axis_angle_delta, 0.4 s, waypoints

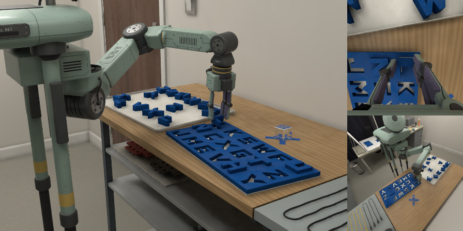R 653 -139 59, 1 13 -99, 99 -11 0, 40. Base. Camera -225 -1324 517, 49 82 -30, 86 -52 -2

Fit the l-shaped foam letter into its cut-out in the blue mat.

position: 0.0 0.0 -0.3; rotation: -0.82 0.19 -0.54 0.1; gripper: 3.8
base: 0.0 0.0 0.0
